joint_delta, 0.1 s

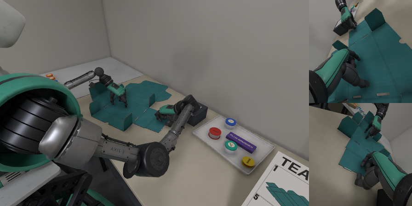R joints 42 36 -19 68 87 -88 -82, 535 -258 0, 3 17 -98, 9 98 17, 12, tips 17 27 107, 18 65 108, 6 43 74, -10 40 66, -22 39 60. L joints 46 19 -35 83 63 -78 -48, 535 38 16, 2 -1 -100, -19 98 -2, 54, tips 13 4 124, 14 -87 125, 6 -44 73, -10 -40 65, -21 -39 58. Torso joints 221. Base. Camera -35 -558 576, 70 43 -57, 51 -86 -2

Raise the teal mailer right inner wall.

R505490494492499502501498t500501500i499500500m500500501r500500500l501500501 L498495492479495505491485t502492501i501497500m500500499r500500500l500500500 T499 B500500500
